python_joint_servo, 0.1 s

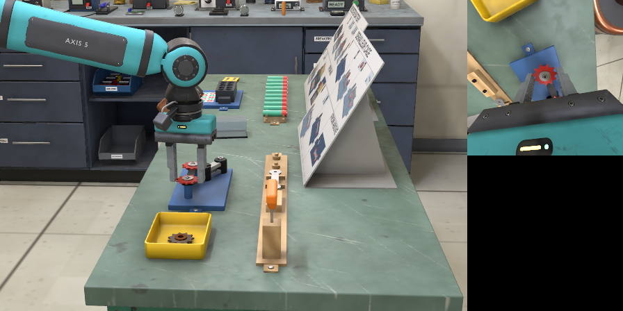R joints -13 -3 108 0 74 -68, 606 127 58, 0 0 -100, -99 15 0, 45. Camera 786 -1182 556, -6 94 -33, 100 6 -1
arm.servo_j([-0.230, -0.048, 1.887, -0.002, 1.298, -1.190])
arm.gripper.move(0.045)

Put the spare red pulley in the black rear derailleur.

arm.servo_j([-0.230, -0.047, 1.888, -0.002, 1.298, -1.190])
arm.gripper.move(0.059)
